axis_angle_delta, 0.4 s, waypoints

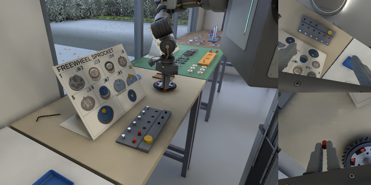R 332 -278 959, 0 0 -100, 72 -69 0, 9. L 317 16 1345, 0 0 -100, 0 100 0, 110. Base. Camera 296 588 1358, 17 -87 -45, -98 -19 0

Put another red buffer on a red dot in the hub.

right position: -2.5 -10.5 0.2; rotation: -0.96 -0.27 -0.10 0.2; gripper: 0.0
left position: 0.0 0.1 0.0
base: 0.0 0.0 0.0
